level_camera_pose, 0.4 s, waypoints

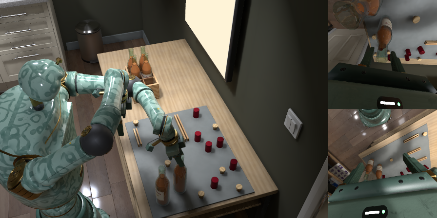R -175 980 948, 0 100 0, -2 0 100, 110. L 54 1116 871, 34 94 1, -3 0 100, 46. Base. Camera 2161, -1 69 72, 100 1 0
R456745487500600500498500600110 L514779468534594501497500600046 B500500500

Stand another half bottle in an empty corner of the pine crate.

L513781468
